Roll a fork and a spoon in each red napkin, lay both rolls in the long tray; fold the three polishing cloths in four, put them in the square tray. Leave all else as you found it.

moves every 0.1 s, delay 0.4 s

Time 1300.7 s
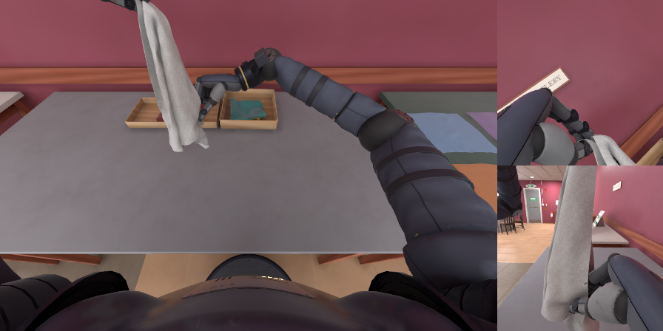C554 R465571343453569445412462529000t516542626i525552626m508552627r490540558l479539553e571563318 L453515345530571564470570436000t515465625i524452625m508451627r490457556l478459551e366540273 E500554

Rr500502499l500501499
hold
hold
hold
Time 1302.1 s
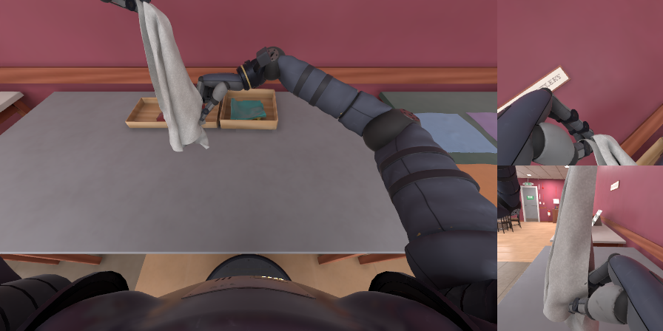C554 R467570343452570448413463531000t516542626i525552626m508552627r490543556l478541551e573563317 L453516345529571563470570435000t515465625i524452625m508451627r490457556l478459551e367539273 E500554

R528486497507513498500 L505507498498498501500
R528487497507513498500 L505507498498498501500
R528487497507513498500 L505507497498498501500
R527487497507513497500e528473475 L504507497499498501500
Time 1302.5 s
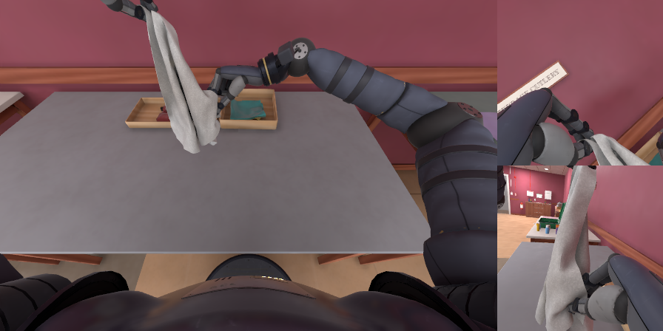C554 R478565343445576465419461543000t516542626i525552626m508552627r490543556l478541551e590555312 L455518345526574562472567432000t515465625i524452625m508451627r490457556l478459551e368538275 E500554

R525487497507513497500e523470475 L504508498499498501500
R523487497506513496500 L504508498498499500500
R520488497505513495500 L504508498498499500500
R516489497505513495500 L504508498498498501500
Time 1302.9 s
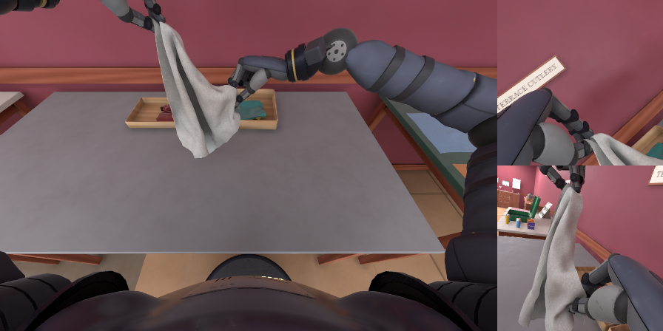C554 R491559342442580486428458555000t516542626i525552626m508552627r490543556l478541551e605546302 L457522344523576561473565429000t515465625i524452625m508451627r490457556l478459551e369537278 E500554

R514489497505513495500 L504508498498498501500
R514489496504513494500 L505507498498498501500
R515489497504514494500 L504507498
R515489497505514494500 L504507498499498500500
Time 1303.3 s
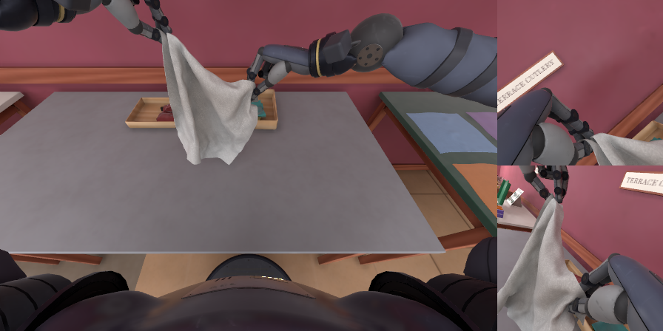C554 R501554342447584505437457565000t516542626i525552626m508552627r490543556l478541551e614534292 L459525343521578560474563427000t515465625i524452625m508451627r490457556l478459551e370537279 E500554

R514488497505513494500 L504508498498498500500
R514488497504513494500 L505508497498499501500
R514489497504513494500e498484492 L504508498498498501500
R514490497505513495500 L504507498
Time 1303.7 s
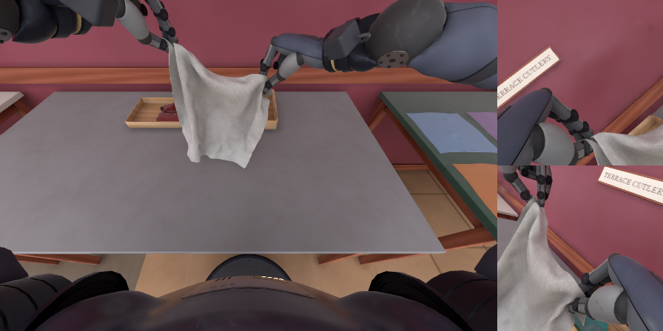C554 R508549341457588521448457574000t516543626i525552626m508552627r490543556l478541551e616527285 L461529342519579558476561425000t515465625i524452625m508451627r490457556l478459551e372537282 E500554

R513490497505514495500 L504507497499498500500
R514489497505514494500 L505508497498498501500
R514489498505513494500 L504507498
R513490498504513494500 L504507499499499501500
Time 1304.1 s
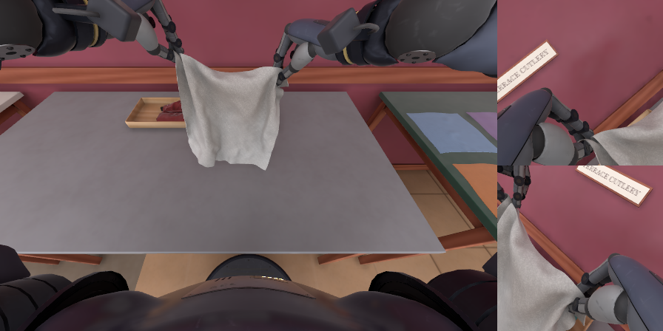C554 R515544340470589535460455580000t516543626i525552626m508552627r490543556l478541551e617521281 L463532341516581556478559422000t515465625i524452625m508451627r490457556l478459551e373536284 E500554

R509492498503510495500 L503506499498499500500
R506494499502506497500 L502504499499499500500
R503498499501503498500
hold
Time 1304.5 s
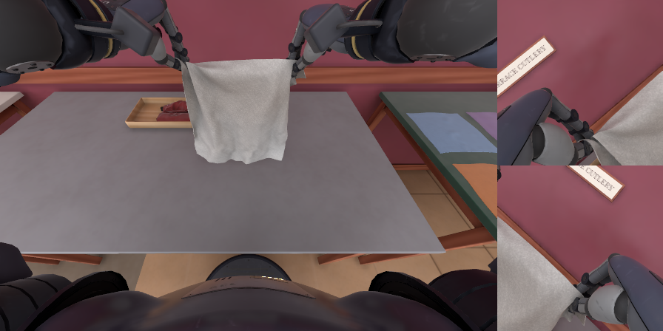C554 R521539340485587546474451583000t516543626i525552626m508552627r490543556l478541551e615516279 L464536340514582555479557421000t515465625i524452625m508451627r490457556l478459551e375536286 E500554

R501500500
hold
hold
hold
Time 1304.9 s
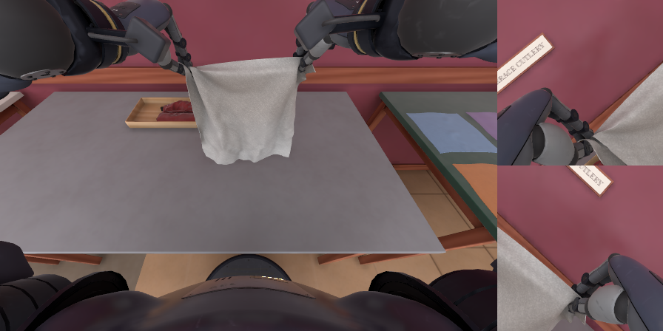C554 R524537339493587550478450584000t516543626i525552626m508552627r490543556l478541551e613512279 L465537339514583554479556420000t515465625i524452625m508451627r490457556l478459551e376536288 E500554

hold
hold
hold
hold
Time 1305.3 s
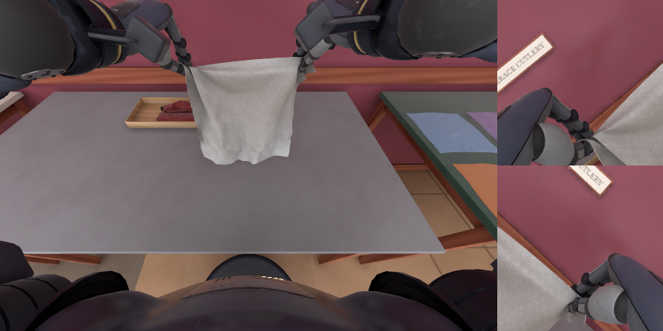C554 R524537339493587550478450584000t516543626i525552626m508552627r490543556l478541551e613512279 L465537339514583554480556420000t515465625i524452625m508451627r490457556l478459551e376536288 E500554

hold
hold
hold
hold
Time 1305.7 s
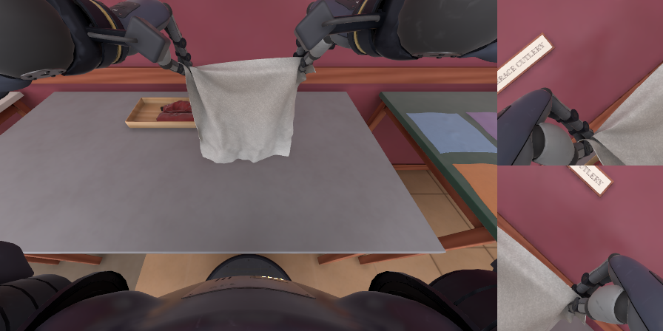C554 R524537339493587550478450584000t516543626i525552626m508552627r490543556l478541551e613512279 L465537339514583554480556420000t515465625i524452625m508451627r490457556l478459551e376536288 E500554

hold
hold
hold
hold
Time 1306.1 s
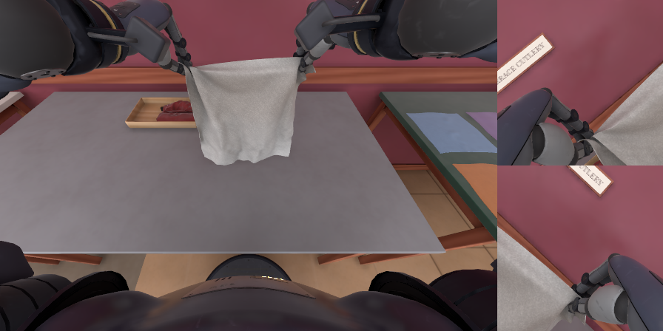C554 R524537339493587550478450584000t516543626i525552626m508552627r490543556l478541551e613512279 L465537339514583554480556420000t515465625i524452625m508451627r490457556l478459551e376536288 E500554

hold
hold
hold
hold
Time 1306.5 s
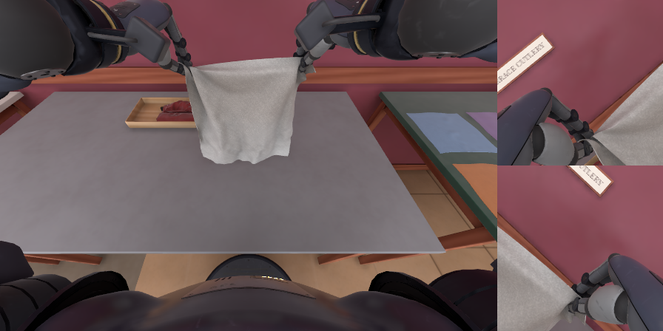C554 R524537339493587550478450584000t516543626i525552626m508552627r490543556l478541551e613512279 L465537339514583554480556420000t515465625i524452625m508451627r490457556l478459551e376536288 E500554

hold
hold
hold
hold
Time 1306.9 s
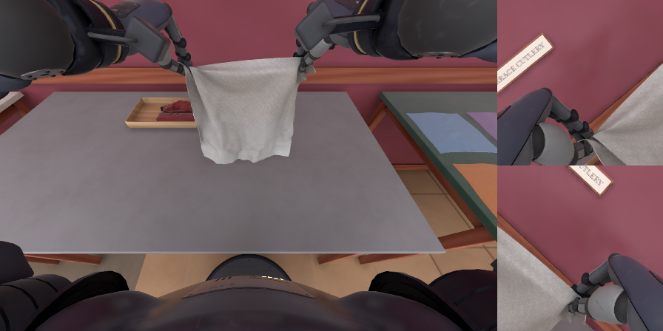C554 R524537339493587550478450584000t516543626i525552626m508552627r490543556l478541551e613512279 L465537339514583554480556420000t515465625i524452625m508451627r490457556l478459551e376536288 E500554

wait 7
R500505498498501499500 L500505498497499501500
R499511496496502498500 L500511496494499503500
R499516494494502497500 L501516494491498504500
R499520493492502496500e493494504 L501519493489498505500e507493506
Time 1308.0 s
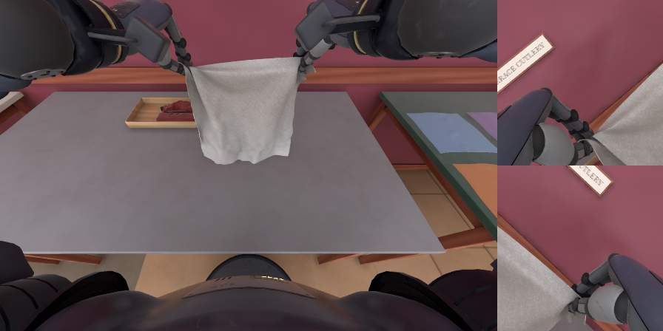C554 R524537339493587550478450584000t516543626i525552626m508552627r490543556l478541551e613512279 L465537339514583554480556420000t515465625i524452625m508451627r490457556l478459551e376536288 E500554

R499521493491502495500 L502520493489498506500
R499521494492502495500 L501520494490498505500
R499521499494502496500 L501521500491498504500
R499521505495501498500 L501521506493498503500
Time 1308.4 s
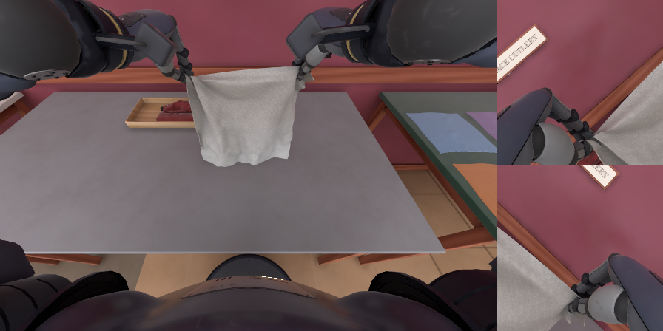C554 R524542337497589545479456587000t516543626i525552626m508552627r490543556l478541551e611511281 L465542338510588547479548415000t515465625i524452625m508451627r490457556l478459551e378535289 E500554

R500519511497500499500 L501519511
R500517514 L500517514
R500516515 L499517515
R500516516e498507507 L499517515
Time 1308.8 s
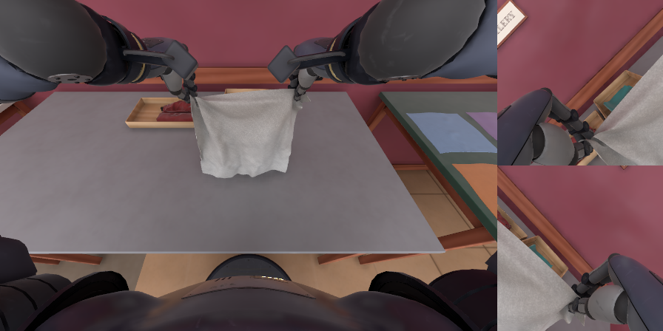C554 R524552335504594534479467592000t516543626i525552626m508552627r490543556l478541551e608510284 L466551335502594534479533408000t515465625i524452625m508451627r490457556l478459551e381534293 E500554

R500517516e497506507 L500516516
R500516516 L500516516
R500516516 L500516516
R500516516 L500516516
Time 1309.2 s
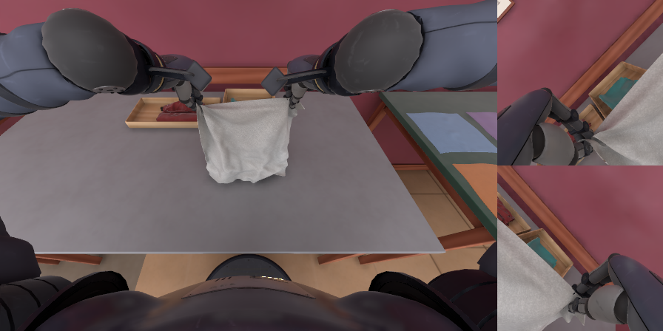C554 R524560341505595532479470593000t516543626i525552626m508552627r490543556l478541551e607514289 L466560341500595531479530407000t515465625i524452625m508451627r490457556l478459551e381538295 E500554

R500516516 L500516516
R500516516 L500516516e502505502
R500516516 L500517516
R500516515 L500515516
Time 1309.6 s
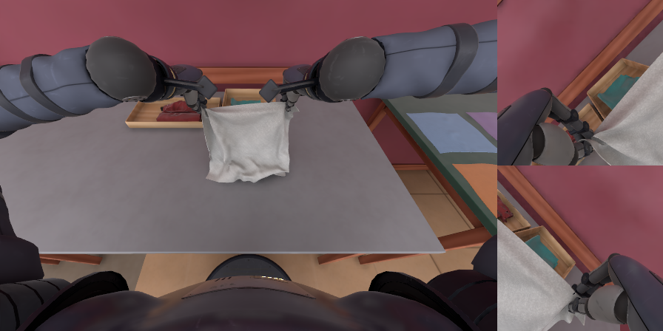C554 R524567348505595532479470593000t516543626i525552626m508552627r490543556l478541551e605517292 L466567348500595531479530407000t515465625i524452625m508451627r490457556l478459551e382543296 E500554

R500516516 L500516516
R501516516e495507507 L500516516
R501516516e494506507 L499516516
R500515516 L499516516
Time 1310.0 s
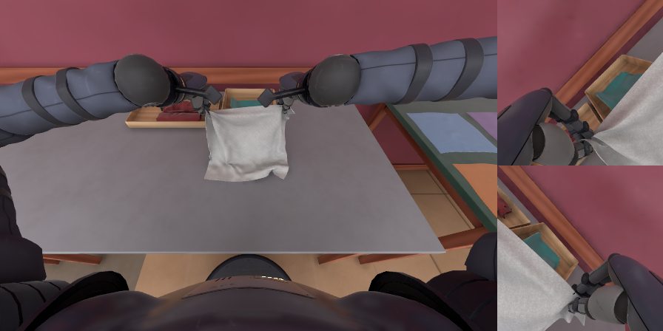C554 R524574355505595531479470593000t516543626i525552626m508552627r490543556l478541551e604521296 L466574355500595531479530407000t515465625i524452625m508451627r490457556l478459551e382546297 E500554

R500516516 L500516516500500500500
R500516517 L500515517
R500515517 L500515517
R500515517 L500515516
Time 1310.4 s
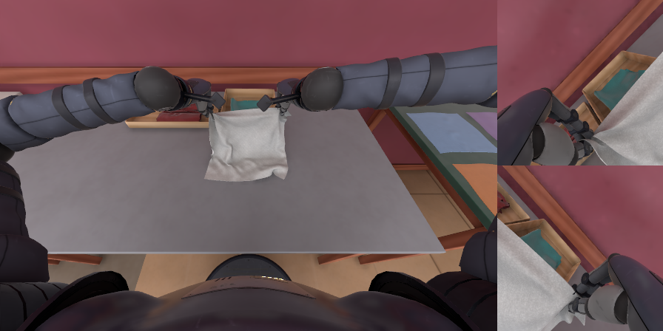C554 R524582363505595532479470593000t516543626i525552626m508552627r490543556l478541551e602525299 L466582363500595531479530407000t515465625i524452625m508451627r490457556l478459551e384550298 E500554

R500515517 L500515516
R500514517e492507507 L500515517
R500515517e494507506 L500515517
R500514516e494509506 L499515516
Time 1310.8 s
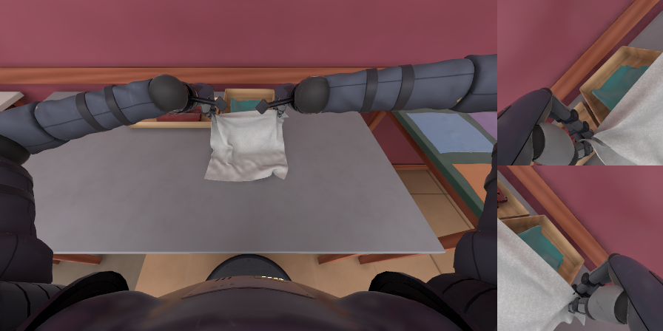C554 R524589370505595531479470593000t516543626i525552626m508552627r490543556l478541551e600530303 L466589370500595530479530407000t515465625i524452625m508451627r490457556l478459551e386554300 E500554

R500511512e495507505 L500511512
R500507508 L500507508
hold
hold
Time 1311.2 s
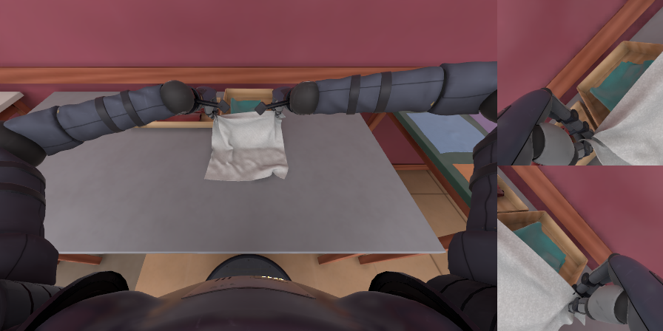C554 R524596378505595531479470593000t516543626i525552626m508552627r490543556l478541551e597534306 L466596378500595530479530407000t515465625i524452625m508451627r490457556l478459551e388557302 E500554

hold
hold
L500500500
hold
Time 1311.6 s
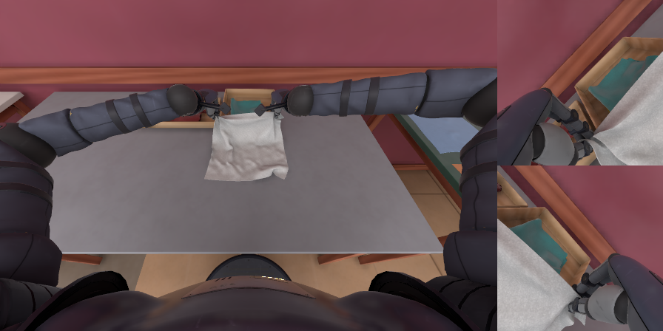C554 R524600382505595532479470593000t516543626i525552626m508552627r490543556l478541551e595536308 L466599382500595530479530407000t515465625i524452625m508451627r490457556l478459551e390559303 E500554

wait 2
R500500503 L500500503
R500500507501500500500 L500499507501500500500
R500500510 L500499510
R500499512501500500500 L500499512501500500500
R500498512 L499499512
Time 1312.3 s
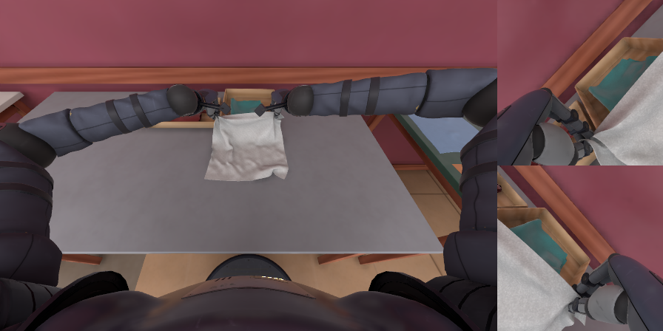C554 R524599382505595532479470593000t516543626i525552626m508552627r490543556l478541551e595536308 L466599382500595531479530407000t515465625i524452625m508451627r490457556l478459551e390559303 E500554

R500499512502500500500 L499499512501500500500e505498504
R500499512 L500499512502500500500e505497504
R501499511 L500499512
R500499509 L500499509501500500500
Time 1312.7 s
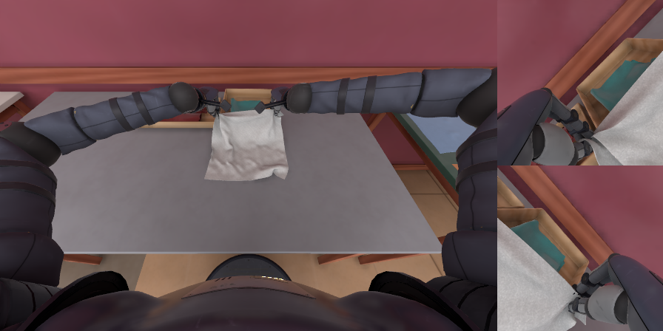C554 R524599386505594533479469593000t516543626i525552626m508552627r490543556l478541551e594537308 L466599386500595532479531407000t515465625i524452625m508451627r490457556l478459551e392560305 E500554

R500500506501500500500 L500499505
L500500502
hold
L500500500
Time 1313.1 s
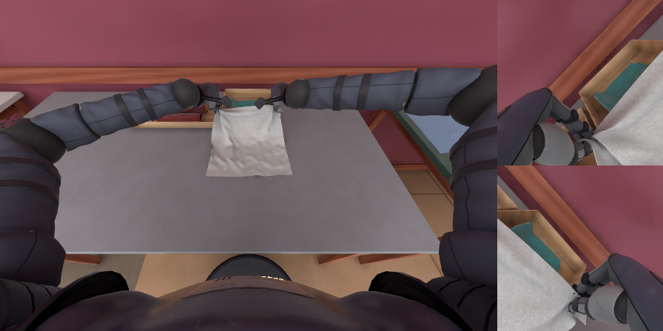C554 R524599391505594534479467592000t516543626i526552626m508552627r490543556l478541551e592538310 L466599392500594533479533408000t515465625i524452625m508451627r490457556l478459551e394559306 E500554

hold
hold
hold
R500499495 L500499494
R501499489501500500500e504496497 L501499488501500500500
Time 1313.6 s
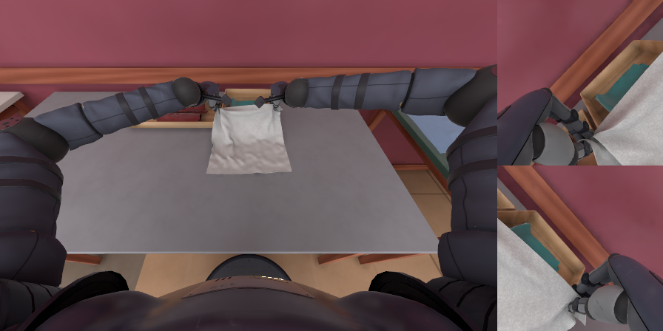C554 R524599393505593535479467592000t516543626i525552626m508552627r490543556l478541551e591538310 L466599393500594534479533408000t515465625i524452625m508451627r490457556l478459551e394559307 E500554

R501498483502500500500 L501498483502500500500
R501498479 L500498479502500500500
R502499479501500501500 L501499478
R501500479502500500500 L501500479501500500500
R501501479502500500500 L501501479502500500500
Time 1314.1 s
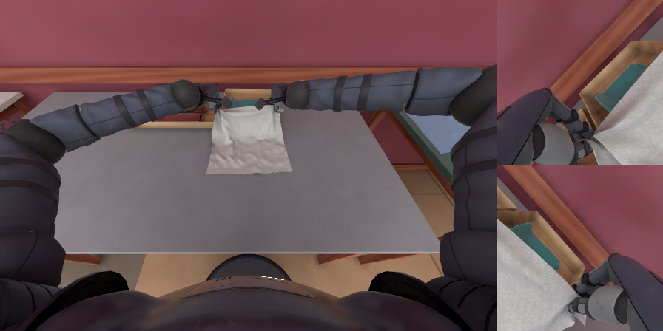C554 R524598390505593536479466592000t516543626i525552626m508552627r490543556l478541551e592537309 L466598390500594535479534408000t515465625i524452625m508451627r490457556l478459551e393559306 E500554

R501502479502500500500e508501495 L501502478503500500500e492501493
R502503479503500500500e508502495 L501502478503500500500
R502503479503500500500e506504496 L501502479502500500500
R502504479503500500500e506503496 L501504479502500501500
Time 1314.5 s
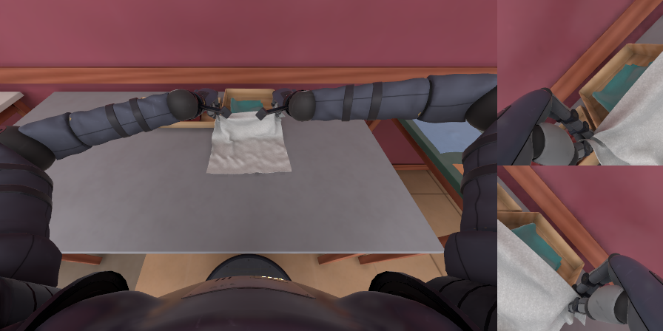C554 R524598380505592539479463590000t516543626i525552626m508552627r490543556l478541551e597538307 L466598380500593538479537409000t515465625i524452625m508451627r490457556l478459551e389561303 E500554

R501505479503500500500 L501505479503500501500
R501506480503500500500 L501506479503500500500
R500507480503500500500 L500507479503500500500
R500508480503500500500 L500508480503500500500
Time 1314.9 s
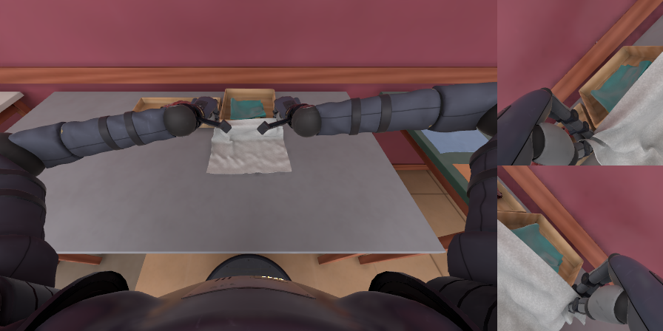C554 R525599371505590543479459589000t516543626i525552626m508552627r490543556l478541551e601539305 L467599371500591542479541411000t515465625i524452625m508451627r490457556l478459551e386562300 E500554

R500509481503500500500 L500509480503500500500
R500510481503500500500e499509501 L500510481503500500500
R500511482502500500500e500508501 L500511481503500500500
R500512483502500500500e497510502 L500513482503500500500
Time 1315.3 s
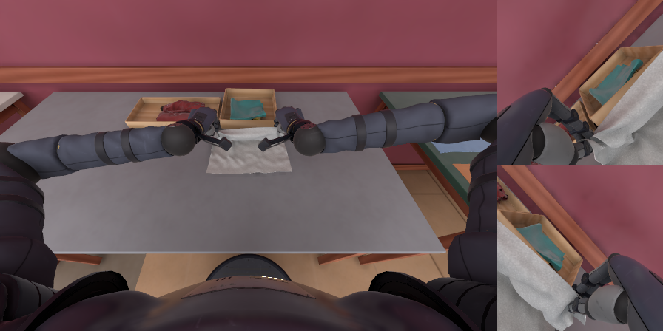C554 R525602362505588548479454586000t516543626i525552626m508552627r490543556l478541551e603542303 L467601361500589546479545413000t515465625i524452625m508451627r490457556l478459551e383565297 E500554

R501514483503500500500 L500514483502500500500
R500514483503500500500 L500514483502500500500
R500513485 L500513484503500500500e500509496
R500511488502500499500 L500510488
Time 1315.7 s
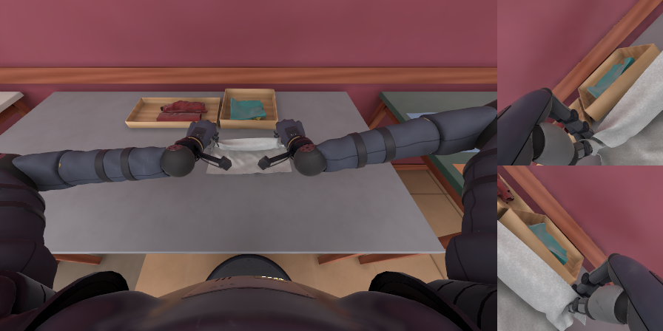C554 R525606354505586551479451584000t516543626i525552626m508552627r490543556l478541551e604546303 L467606353500586551479549416000t515465625i524452625m508451627r490457556l478459551e382569294 E500554

R500507492 L500507493501500501500
R500503497 L500504496
L500501499500500500500
L500500500
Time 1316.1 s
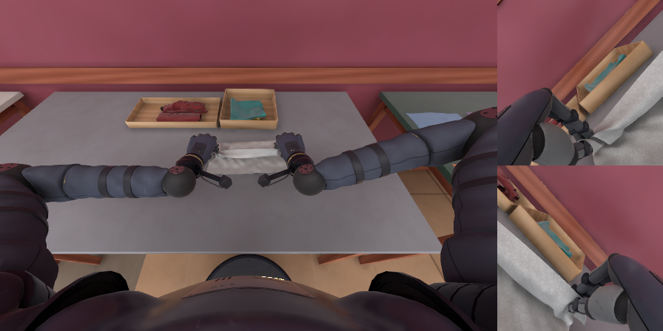C554 R525612347505584554479448583000t516543626i525552626m508552627r490543556l478541551e603552304 L467612346501584554479553418000t515465625i524452625m508451627r490457556l478459551e381574291 E500554

hold
hold
R500500496501500500500 L500500496501500500500
R500501492503500501500 L500501492502500500500
R500502490504500500500e498505502 L500502489504500500500
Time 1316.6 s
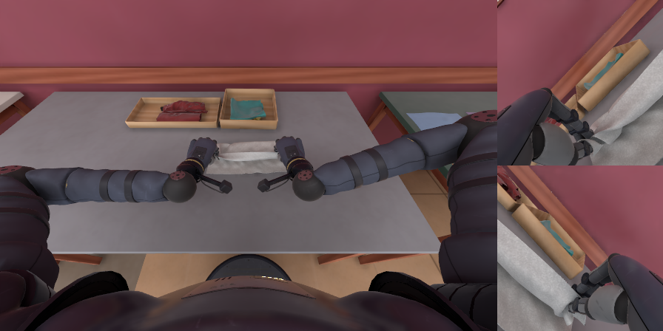C554 R525613346505583555479447582000t516543626i525552626m508552627r490543556l478541551e602554304 L467613345500584554479553418000t515465625i524452625m508451627r490457556l478459551e381575291 E500554

R501503488504500500500e496506502 L500503488505500500500
R500504488505500500500e497512501 L499504487505500500500
R500505488505500500500e497518499 L499504487505500500500
R500507490505500500500e500521497 L500507489505500500500
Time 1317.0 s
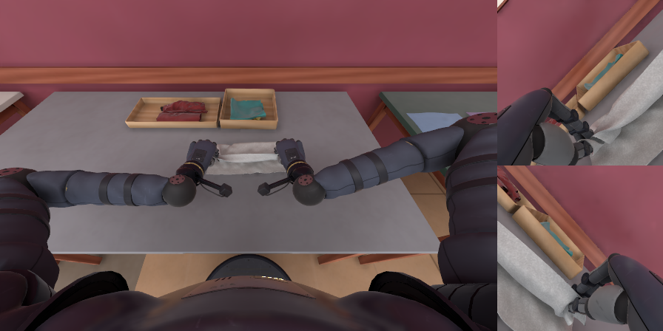C554 R525614344505582558479445581000t516543626i525552626m508552627r490543556l478541551e602556304 L467613342500583556479555419000t515465625i524452625m508451627r490457556l478459551e381576290 E500554

R500509492505500500500e499521497 L500510492505500500500
R500508495504500500500e499517497 L500509494504500500500
R500506497503500500500e501513496 L500505496503500500500
L500503498
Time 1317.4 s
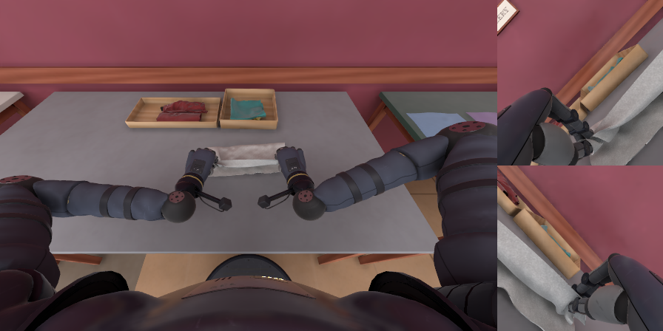C554 R525615339505577563479439576000t516543626i525552626m508552627r490543556l478541551e601560305 L467615337500578563479561424000t515465625i524452625m508451627r490457556l478459551e381580288 E500554

hold
hold
L500500500
R500500499
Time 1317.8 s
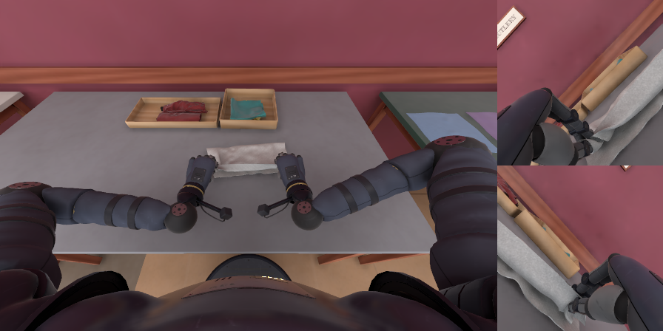C554 R525619337505574567479435573000t516543626i525552626m508552627r490543556l478541551e601568303 L467618335501574567479565427000t515465625i524452625m508451627r490457556l478459551e381584286 E500554

hold
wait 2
R501496503 L500496504
R501492507499500500500e507499495 L501492508499500500500
R502489510e510500492 L501489512
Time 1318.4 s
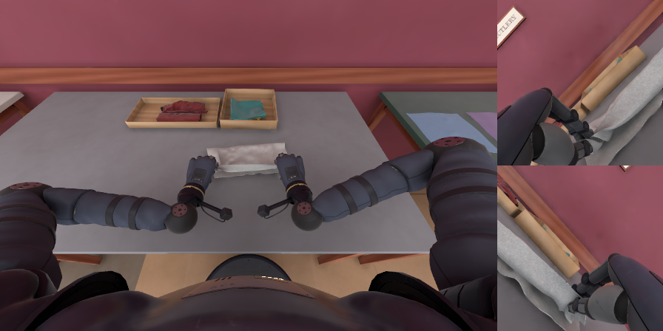C554 R525619337505574568479435573000t516543626i525552626m508552627r490543556l478541551e601569303 L467618335500574567479565427000t515465625i524452625m508451627r490457556l478459551e381584286 E500554

R503487512499500500500 L502487514499500500500
R502485513498500500500 L502487515498499500500
R501486514 L501487515
R501488515498500500500 L501488516498500500500e501487508
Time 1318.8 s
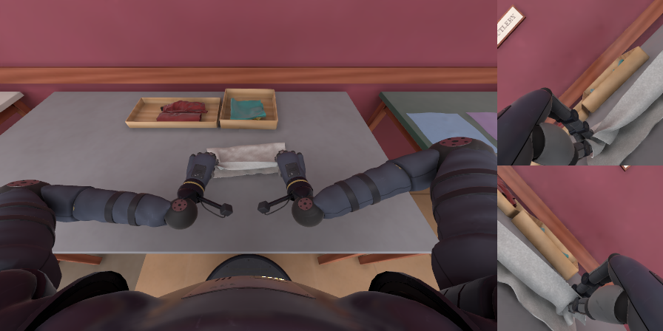C554 R526616339505574567479435573000t516543626i525552626m508552627r490543556l478541551e603568302 L467616337501575566479565427000t515465625i524452625m508451627r490457556l478459551e381583287 E500554

R502489516498500500500 L501489517
R501491517498500500500 L501490518498500500500
R500492517497500500500 L500492518497500500500
R500492517497500500500e501488501 L499492519497500500500
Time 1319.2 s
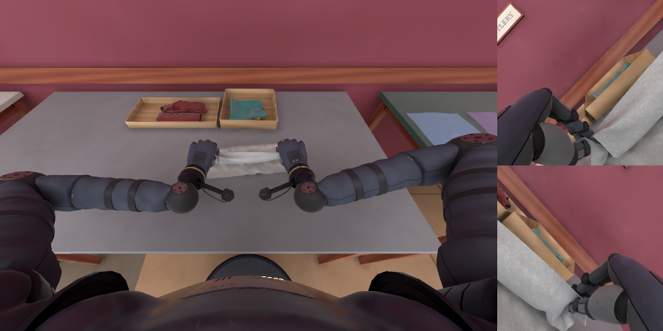C554 R526610345505576565479437575000t516543626i525552626m508552627r490543556l478541551e606564301 L468610344500577564479563425000t515465625i524452625m508451627r490457556l478459551e382579290 E500554

R500492517498500500500e499488502 L500492518497500500500
R500494513498500501500 L500494514498500500500
R500496508 L500497509
R500498504 L500497504
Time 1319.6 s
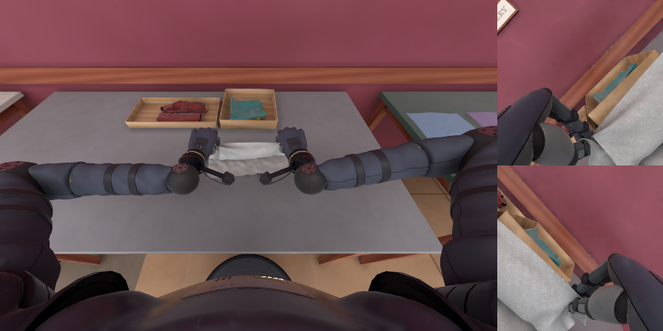C554 R527607352505579562479441578000t516543626i525552626m508552627r490543556l478541551e607560300 L468607352500579561479560423000t515465625i524452625m508451627r490457556l478459551e383575293 E500554

L499499501500500500500
L499500500
hold
hold
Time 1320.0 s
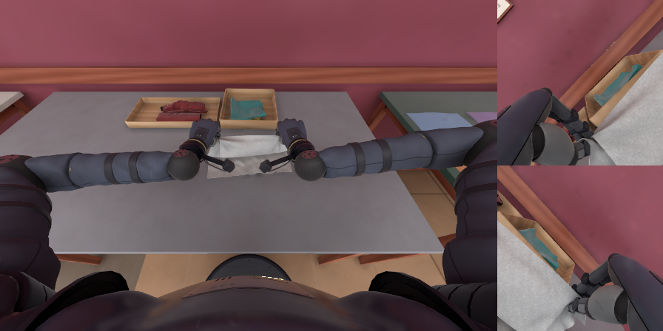C554 R527604357505580560480442579000t516543626i525552626m508552627r490543556l478541551e607556301 L468604357500581559479558421000t515465625i524452625m508451627r490457556l478459551e383572295 E500554

R500502496501500500500 L500503496501500500500
R500505491502500500500 L500505491502500500500
R500507488504500500500 L500507487503500500500
R501509486505500500500 L500509485504500500500e499507496
R500510485504500500500 L500510485505500500500
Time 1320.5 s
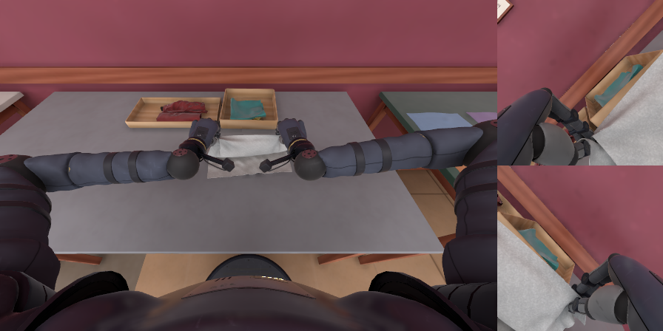C554 R527604357505580560480442579000t516543626i525552626m508552627r490543556l478541551e607556301 L468604358500581559479558421000t515465625i524452625m508451627r490457556l478459551e383571295 E500554

R500510485504500500500 L500510486505500500500
R500511486505500500500e497511501 L500511486505500500500
R500513487505500499500 L500513487504500501500
R500514488504500500500 L500514488504500500500
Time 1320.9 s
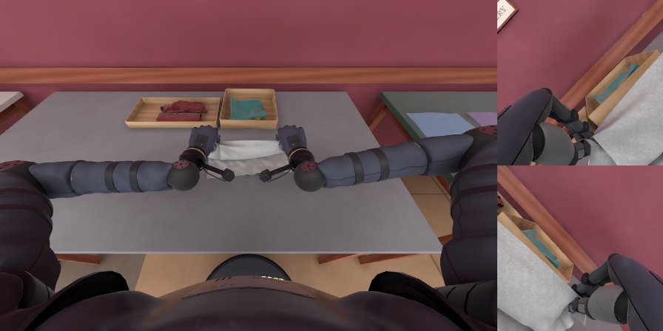C554 R527607353505577564480438576000t516543626i525552626m508552627r490543556l478541551e607560300 L468607353500578563479561424000t515465625i524452625m508451627r490457556l478459551e383575293 E500554

R501513490504500500500 L500513490504500500500
R501510493503500500500 L500511492503500500500
R500507495502500500500 L500507495502500500500
R500504497 L499504498
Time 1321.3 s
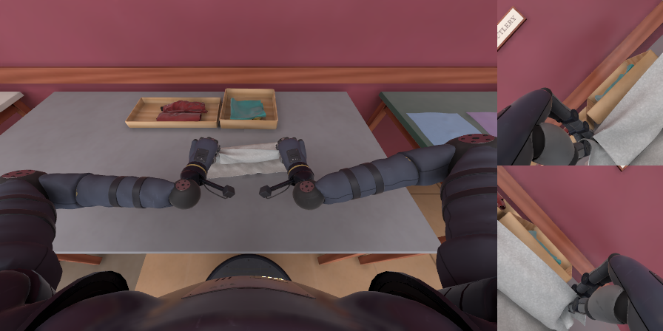C554 R527612346505572569479433571000t516543626i525552626m508552627r490543556l478541551e605566301 L468612347500573568479567428000t515465625i524452625m508451627r490457556l478459551e383580290 E500554

hold
L500500500
hold
hold
